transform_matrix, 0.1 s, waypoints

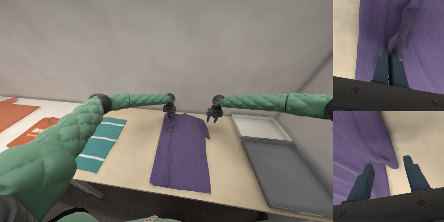R 843 -277 143, 0 0 -100, 0 -100 0, 47. L 899 82 92, 0 0 -100, -1 -100 0, 4. Base. Camera 153 9 823, 75 10 -66, 13 -99 0
right matrix: 1.000 0.002 -0.002 0.843 0.002 -1.000 0.004 -0.277 -0.002 -0.004 -1.000 0.143; gripper: 0.047
left matrix: 1.000 -0.014 0.003 0.899 -0.014 -1.000 -0.005 0.082 0.003 0.005 -1.000 0.092; gripper: 0.004
base: 0.000 0.000 0.000

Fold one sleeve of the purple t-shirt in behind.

right matrix: 1.000 0.002 0.002 0.843 0.002 -1.000 0.010 -0.277 0.002 -0.010 -1.000 0.144
left matrix: 1.000 -0.012 0.000 0.900 -0.012 -1.000 0.006 0.076 0.000 -0.006 -1.000 0.092; gripper: 0.002
